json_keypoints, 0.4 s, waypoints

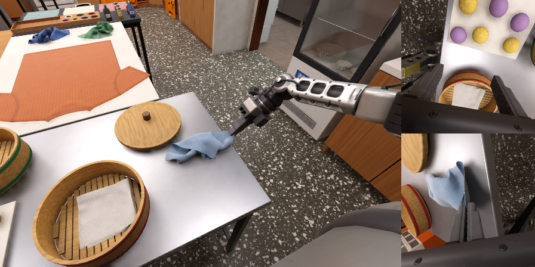R 466 -309 844, 10 67 -73, 1 -74 -68, 2. L 326 379 1041, 0 -5 -100, 100 2 0, 76. Base. Head -24 48. Camera 112 -32 1322, 61 -27 -74, -41 -91 0
{"right": {"points": [454.2, -390.1, 931.7, 465.9, -301.4, 851.0, 466.1, -317.4, 836.3]}, "left": {"points": [325.5, 385.4, 1160.7, 373.8, 380.5, 1041.0, 278.2, 378.1, 1040.7]}, "base": [0.0, 0.0, 0.000], "head": [-0.419, 0.839]}

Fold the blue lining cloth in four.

{"right": {"points": [454.8, -354.4, 1005.3, 463.2, -282.6, 909.1, 463.3, -299.5, 898.5]}, "left": {"points": [341.1, 353.7, 1157.2, 387.3, 334.2, 1039.3, 297.8, 331.5, 1038.7]}, "base": [-0.3, 0.0, 0.000]}
